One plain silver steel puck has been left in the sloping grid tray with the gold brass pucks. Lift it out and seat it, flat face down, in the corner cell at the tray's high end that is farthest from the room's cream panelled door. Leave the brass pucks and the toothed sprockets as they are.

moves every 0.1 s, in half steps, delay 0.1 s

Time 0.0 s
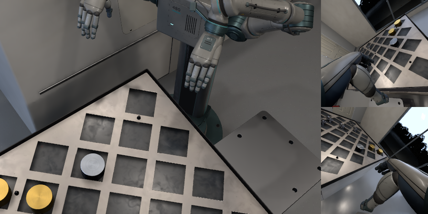C555 R463737493500600500456500410093t515490622i521603619m504605623r487605619l472601598e458716598 L538733443500600500544500590093t515510622i521397619m504395623r487394619l472398598e622724495

hold
R500498500
R500492500e500492500 L500502500e504496498
R500486500e500484500 Le507492496
R500480500e500478500 Le509488495
R500474500e500474500 Le511486494
R500468500e500468500 Le512482493
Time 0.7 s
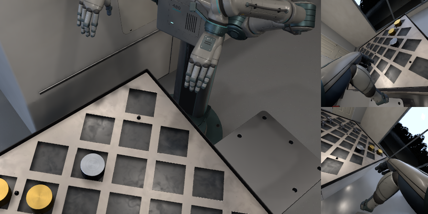C555 R463734493500600500456500410093t515490622i521603619m504605623r487605619l472601598e458713598 L538733443500600500544500590093t515510622i521397619m504395623r487394619l472398598e623722495

R500464500e498464501 Le514478492
R500462500e498460501 Le514478492
R500460500e500460500 Le514476492
R500460500e500460500 Le512476493
R500462500e500460500 Le512478493
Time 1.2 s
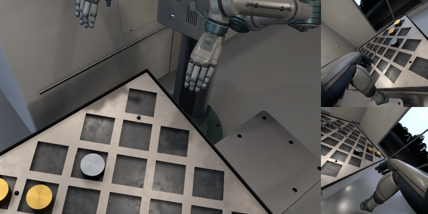C555 R463724493500600500456500410093t515490622i521603619m504605623r487605619l472601598e458703598 L538733443500600500544500590093t515510622i521397619m504395623r487394619l472398598e626716493

R500462500e500462500 Le510478492
R500468500e500466500 Le508480493
R500472500e500472500 Le507484496
R500476500e500476500 L500498500e505486497
R500482500e500482500 Le504490498
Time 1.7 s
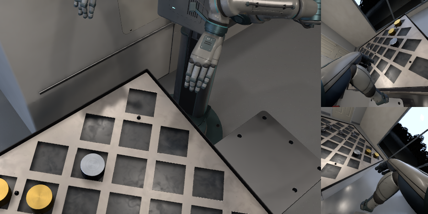C555 R463715493500600500456500410093t515490622i521603619m504605623r487605619l472601598e458693598 L538733443500600500544500590093t515510622i521397619m504395623r487394619l472398598e629711491

R500490500e500490500
hold
hold
L496500497
L493502495501498502500e493504492
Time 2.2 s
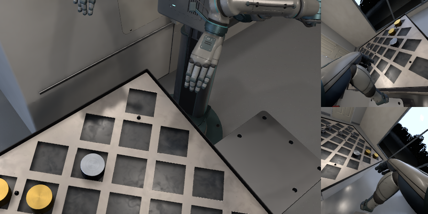C555 R463712493500600500456500410093t515490622i521603619m504605623r487605619l472601598e458691598 L538733443500600500544500590093t515510622i521397619m504395623r487394619l472398598e630709491

R500500500 L486504492502496504500e490508485
L480508488500496504500e487506484
L472512483501496506500
L468516479502494508500
L462516473503492510500
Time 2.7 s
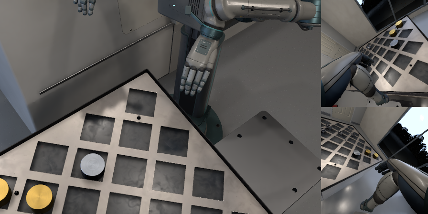C555 R463712493500600500456500410093t515490622i521603619m504605623r487605619l472601598e458691598 L533735440497600501541500591093t515510622i521397619m504395623r487394619l472398598e627710488

L457516471503490510500
L452520467504488511500
L447524463503488514500
L444528460503488514500
L440530458503486514500
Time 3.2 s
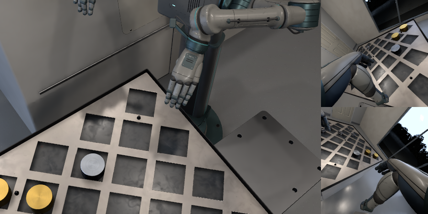C555 R463712493500600500456500410093t515490622i521603619m504605623r487605619l472601598e458691598 L521740432487599504533501595093t515510622i521397619m504395623r487394619l472398598e617709482

L437530460504486516500
L434532459502486517500
L432534455502484517500
L430534452503484519500
L430536452505484518500
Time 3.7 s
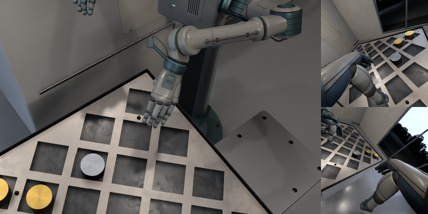C555 R463712493500600500456500410093t515490622i521603619m504605623r487605619l472601598e458691598 L503749420473596505520500598093t515510622i521397619m504395623r487394619l472398598e602711476

L430540452505484518500
L431538454502484517500
L434538454502484517500
L438538459502486517500
L441540459504486516500
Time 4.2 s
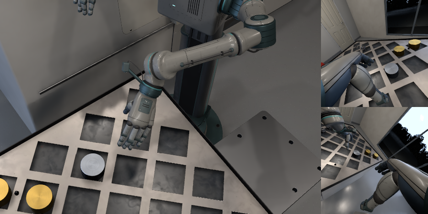C555 R463712493500600500456500410093t515490622i521603619m504605623r487605619l472601598e458691598 L484759407458590505506497600093t515510622i521397619m504395623r487394619l472398598e584719471

L445538462503486514500
L451536465503486514500
L456534470501488513500
L461532471501490511500
L469530476501490511500
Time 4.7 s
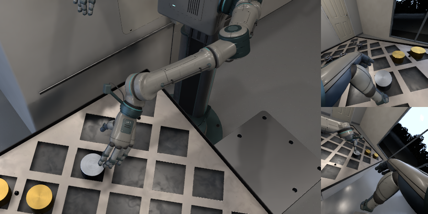C555 R463712493500600500456500410093t515490622i521603619m504605623r487605619l472601598e458691598 L469769398446584502494494600093t515510622i521397619m504395623r487394619l472398598e567729470

L473526481500492509500
L477520483501494506500
L482516487501494506500
L489512492
L494508494
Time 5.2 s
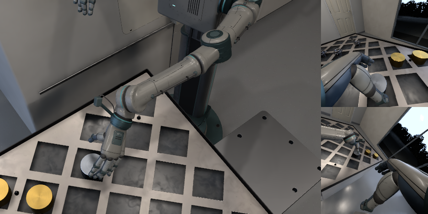C555 R463712493500600500456500410093t515490622i521603619m504605623r487605619l472601598e458691598 L462775392440580500488491599093t515510622i521397619m504395623r487394619l472398598e555738474

hold
L499500498500498500500
L500500500
hold
hold
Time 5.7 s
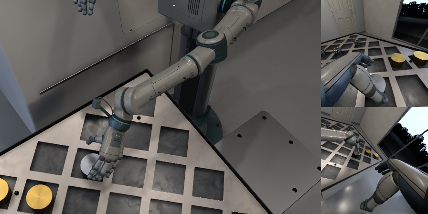C555 R463712493500600500456500410093t515490622i521603619m504605623r487605619l472601598e458691598 L461776392439579499487491599093t515510622i521397619m504395623r487394619l472398598e553739475

L500504500
L500508500
L499514503
L499520503
L499528503
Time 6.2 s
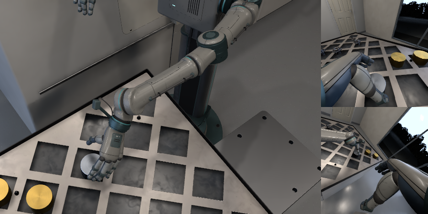C555 R463712493500600500456500410093t515490622i521603619m504605623r487605619l472601598e458691598 L461778392439579499487491599093t515510622i521397619m504395623r487394619l472398598e553740474

L499530503
L497532504
L497532504
L499528503
L499524503
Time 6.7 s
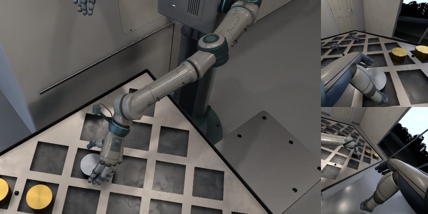C555 R463712493500600500456500410093t515490622i521603619m504605623r487605619l472601598e458691598 L460786393439579499487491599093t515510622i521397619m504395623r487394619l472398598e554743474

L498518501
L500512500
hold
hold
hold
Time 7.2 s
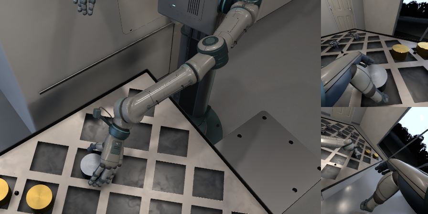C555 R463712493500600500456500410093t515490622i521603619m504605623r487605619l472601598e458691598 L460790393439579499487491599093t515510622i521397619m504395623r487394619l472398598e554745473

Lt500495500i500504501m500505500r500505500l500503502
hold
Lt500495500m500505500r500505500l500503502
Lt500495500m500505500r500504500l500504502
Lt500495500m500505500r500505500
Lt500495500i500496499m500505500l500503502
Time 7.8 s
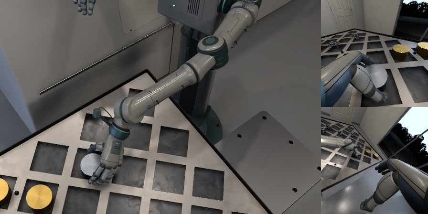C555 R463712493500600500456500410093t515490622i521603619m504605623r487605619l472601598e458691598 L460790393439579499487491599088t515504622i521401620m504401623r488401620l472402600e554745473

Lt500495500m500505500r500504500
Lt500495500m500505500r500504500l500502501
Lt500496500m500505500r500504500l500503501
Lt500496500m500505500r500504500l500504502
Lm500505500r500504500
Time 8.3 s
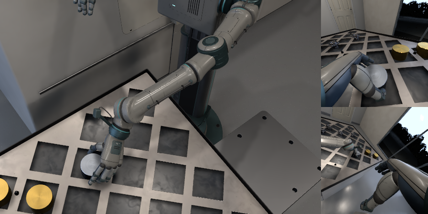C555 R463712493500600500456500410093t515490622i521603619m504605623r487605619l472601598e458691598 L460790393439579499487491599079t515497622i521397619m504409623r488407620l472406602e554745473

Lt500495500i500503501m500502500r500499500l501500500
Lt501481499i500510503m500505500l500499500
Lt502468496i499517504m500509499
L500500500t502464494i499517503m500512499
Lt502465493i499515502m500518498r500502500l500501501
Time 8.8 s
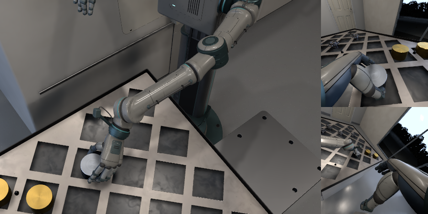C555 R463712493500600500456500410093t515490622i521603619m504605623r487605619l472601598e458691598 L460790394439579499487491599071t515492622i521405622m504408623r488408620l472408603e554744473

Lm501519498r500504500l500503501
Lt502466492
Lr500502500
L501500497t502465492
Lr500505500
L501496497
L500490500
L500484500
L500476500
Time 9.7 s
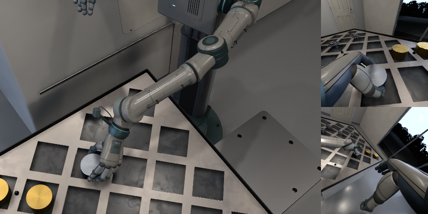C555 R463712493500600500456500410093t515490622i521603619m504605623r487605619l472601598e458691598 L460790394439579499487491599069t515491622i521407622m504409623r487411619l472411604e554744473

L501468502
L503462501
L505462502t505465492i500509501m501520498r501506500
L507464501t505466492i500505501
L504478503t502476491i500509500m500517497l500505502
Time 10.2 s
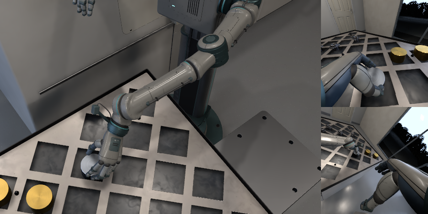C555 R462713493500600500456500410093t515490622i521603619m504605623r487605619l472601598e458691598 L460784393439579499486491599046t516476621i520417623m504413623r487411619l472411604e555741473

L502488499t501492497i500510500m500507499r500505500l500507502
L499494498t497528507i500496499m500499502l500499500
L501498497t497529508i501497499m500500502r500505500l500503501
Lt498516507i501508500m500501502r500505500
Lt499506502i500504500m500504501r500505500
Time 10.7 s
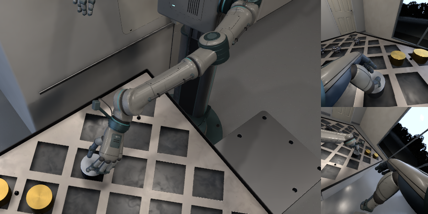C555 R463713493500600500456500410093t515490622i521603619m504605623r487605619l472601598e458691598 L461780393439579499487491599035t516474620i521420623m504428622r487420619l472414605e555740474

Lt500498501i500505500m500504501r500505500l501505501
Lt500495500i500511499m500505500r500505500l500505501
Lt500495500i500509500m500506500r500505500
L500500500t500495500i500508500m500506500r500505500l500504501
Lt500495500i500506499m500506500r500505500l500505501
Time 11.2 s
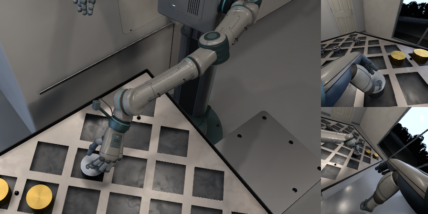C555 R463712493500600500456500410093t515490622i521603619m504605623r487605619l472601598e458691598 L461780393439579499487491599025t515474622i521434623m504435623r487427619l472422607e555740474

Lt500495500i500506499m500506500r500505500l500505501
Lt500495500i500505499m500506500r500505500l500505500
Lt500495500m500506500r500505500
Lt500495499i500503499m500506499r500505500l500503500
Lt500495500i499500500r500505500l500506500
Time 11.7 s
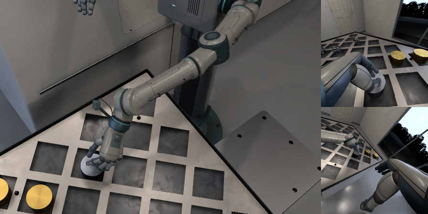C555 R463712493500600500456500410093t515490622i521603619m504605623r487605619l472601598e458691598 L461780393439579499487491599010t515468622i521441622m504444623r488435619l472429608e555740474

Lt500495500i500499501m500503500r500505500l500506500
Lr500505500l500505500
Lt500495499i500503499r500505500l500505500
Lt499505500i500496501m500490500r500496500l500501500
Lt499518500i500484501m500476500r500485500l500488500
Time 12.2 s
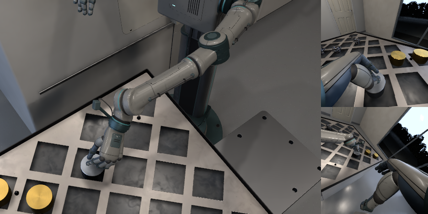C555 R463712493500600500456500410093t515490622i521603619m504605623r487605619l472601598e458691598 L461780393439579499487491599001t516461622i521442622m504449623r487443619l472436608e555740474

Lt499530501i500471502m500466501r500470500l498478498
Lt500537500i500471499m500467500r500469501l500474495
Lt501531500i500474497m500473501r500469500l500474491
Lt500522499i500479496m500478499
Lt501512499l500490495
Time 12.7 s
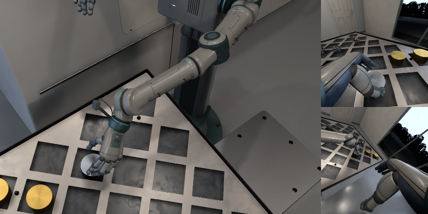C555 R463712493500600500456500410093t515490622i521603619m504605623r487605619l472601598e458691598 L461780393439579499487491599074t515498623i521410623m504409624r487408621l472409604e555740474

Lt500505499r500496499
Lm500498499r500497499l500498499
hold
Lr500498500
hold
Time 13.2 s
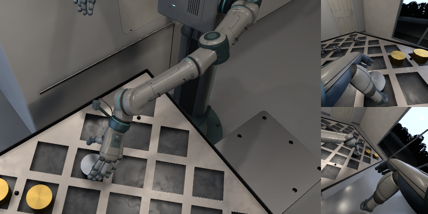C555 R463712493500600500456500410093t515490622i521603619m504605623r487605619l472601598e458691598 L461780393439579499487491599093t515510622i521396619m504395623r487395619l472399598e555740474

hold
L502500499499502498500
hold
hold
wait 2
L499500498501502497500
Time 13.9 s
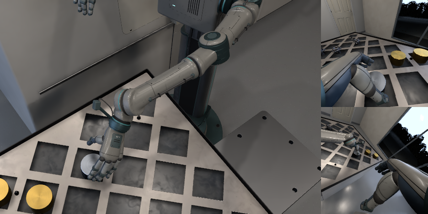C555 R463712493500600500456500410093t515490622i521603619m504605623r487605619l472601598e458691598 L461780393440580499488491599093t515510622i521396619m504395623r487394620l472399598e555740474

hold
L500502500
L502500499500502500500
L504500498499502498500
hold
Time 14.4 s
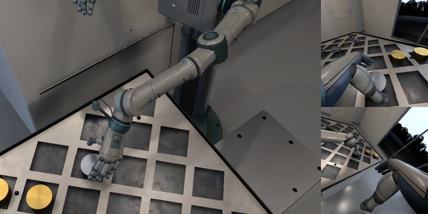C555 R463712493500600500456500410093t515490622i521603619m504605623r487605619l472601598e458691598 L461780393441581501489491599093t515510622i521396619m504395623r487394620l472399598e553740474

hold
L500500500499502498500
L502500499
hold
L502498499500502500500
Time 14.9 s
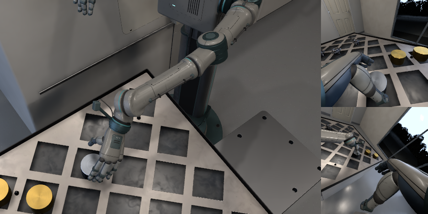C555 R463712493500600500456500410093t515490622i521603619m504605623r487605619l472601598e458691598 L462780392442581501490492599093t515510622i521396619m504395623r487394620l472399598e553740474

L502498499501502497500
hold
L500500500
L500500500500502500500
hold
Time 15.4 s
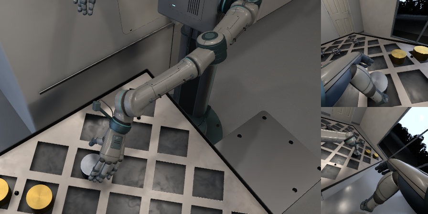C555 R463712493500600500456500410093t515490622i521603619m504605623r487605619l472601598e458691598 L462780392443582502491492599093t515510622i521396619m504395623r487394620l472399598e553741475

L502502499499500498500
hold
hold
L500500500500502500500
hold
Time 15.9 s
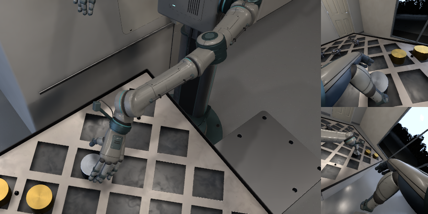C555 R463712493500600500456500410093t515490622i521603619m504605623r487605619l472601598e458691598 L462780392444583502491492599093t515510622i521396619m504395623r487394620l472399598e553741475

L501500497
hold
L498500501
hold
hold
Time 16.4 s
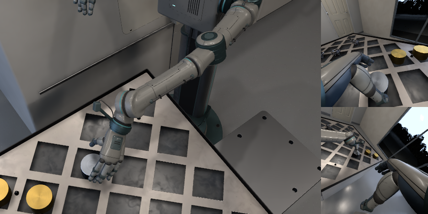C555 R463712493500600500456500410093t515490622i521603619m504605623r487605619l472601598e458691598 L462780392444583502492492599093t515510622i521396619m504395623r487394620l472399598e552741475

hold
L500502500
L500506500
L499512503
L499518503
L498524501
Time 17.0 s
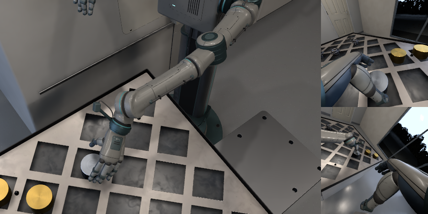C555 R463712493500600500456500410093t515490622i521603619m504605623r487605619l472601598e458691598 L462782392444583502492492599093t515510622i521396619m504395623r487394620l472399598e553741475

L496526502
L496526502
L498524501
L499522503
L499520503
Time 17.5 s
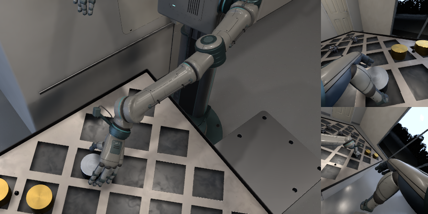C555 R463712493500600500456500410093t515490622i521603619m504605623r487605619l472601598e458691598 L461788393444583502492492599093t515510622i521396619m504395623r487394620l472399598e553744474

L501514502
L500508500
hold
L498502501
hold
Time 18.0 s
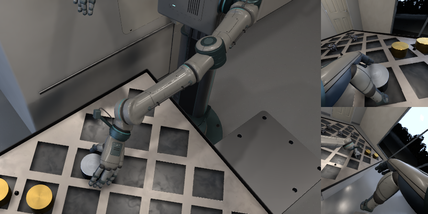C555 R463712493500600500456500410093t515490622i521603619m504605623r487605619l472601598e458691598 L461791393444583502492492599093t515510622i521396619m504395623r487394620l472399598e553746474

hold
Lt500495500i500504501m500505500r500505500l500503502
hold
Lt500495500m500505500
Lt500495500m500505500r500503499l500502501
Lt500495500m500505500r500504500l500503502
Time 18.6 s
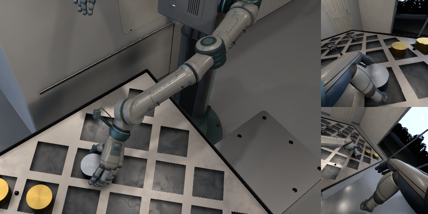C555 R463712493500600500456500410093t515490622i521603619m504605623r487605619l472601598e458691598 L461791393444583502492492599090t515505622i521400620m504400623r487399620l472401600e553746474

Lt500495500i500502501m500505500r500504500
Lt500495500i500514503m500505500r500505500
Lt500495500i500500501m500505500r500505500l500503501
Li500502500m500505500r500504500l500504502
Lt500501500i500499500m500505500r500505500l500503501
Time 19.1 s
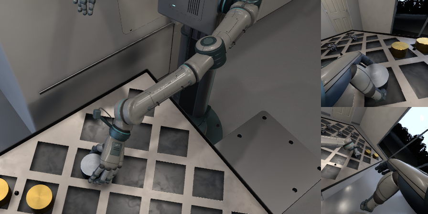C555 R463712493500600500456500410093t515490622i521603619m504605623r487605619l472601598e458691598 L461791393444583502492492599076t515498622i521407622m504407623r487406620l472405602e553746474

Li500498499m500505500r500505500l500501500
Lt500501500i500502500m499500500r500506500l500504501
Lt500486500i500516502m500503500r500507500l500509503
Lt501471498i499525502m500507500
Lt502461494i499527500m501511499r500504500
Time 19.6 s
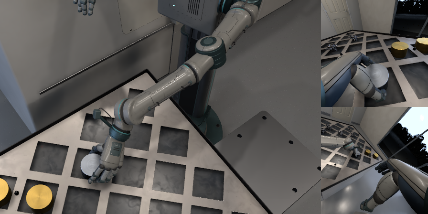C555 R463712493500600500456500410093t515490622i521603619m504605623r487605619l472601598e458691598 L461791393444583502492492599073t515498622i521408622m504411623r488413620l472411604e553746474

Li499525500
Lt502461493m500511499r500502500
Ll500501500
Li499525499
Lr500505500
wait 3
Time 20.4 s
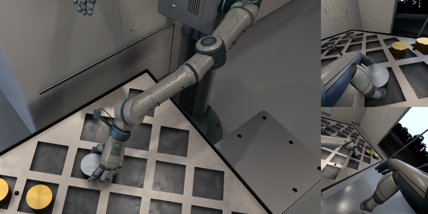C555 R463712493500600500456500410093t515490622i521603619m504605623r487605619l472601598e458691598 L461791393444582503493492599069t516496623i521411622m504412623r487418620l472417606e553746474

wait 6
L498500501
L498498501
hold
L498496501
L500492500
L500490500
L500488500
L500484500
L500482500
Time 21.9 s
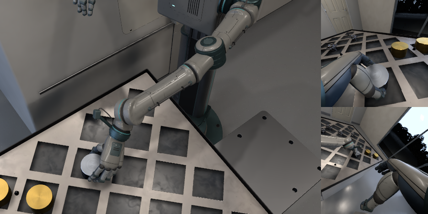C555 R463713493500600500456500410093t515490622i521603619m504605623r487605619l472601598e458691598 L461791393444583503493491599069t515496623i521411622m503412623r487418620l472417606e553745474

L500482500
L501480502
Lt507462492i499522500r502505499
L503480501
hold
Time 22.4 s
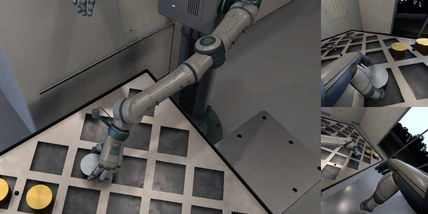C555 R462713492500600500456500410093t515490622i521603619m504605623r487605619l472601598e458691598 L461790393444583503492492599068t511496623i521413623m503412623r487417620l472417606e552745474

hold
hold
Lt508462491i500523499
hold
hold
